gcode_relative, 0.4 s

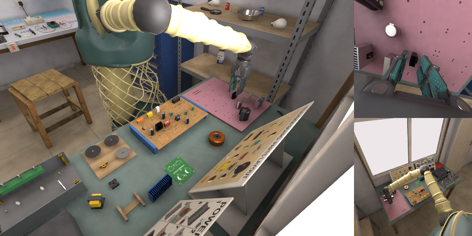R 749 -283 59, 0 0 -100, -84 54 0, 32. Base. Camera 644 -1177 629, -18 71 -68, 97 24 0

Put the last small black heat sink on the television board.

G91 G1 X-1.6 Y0.1 Z-9.5 A0.2 B-0.2 C0.0 S31.1
